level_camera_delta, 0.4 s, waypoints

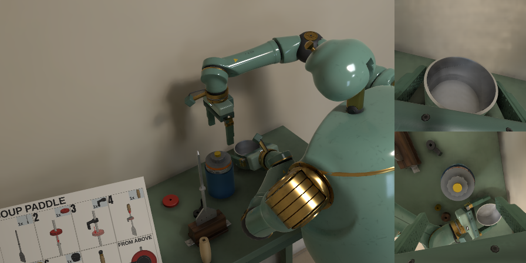R -31 990 1352, 0 100 0, -44 0 90, 110. L 47 1183 1484, -50 34 79, 85 0 53, 107. Base. Camera 1223, -6 59 81, 99 10 0

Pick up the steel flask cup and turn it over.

R500500500 L500501499500500500465 B500500500
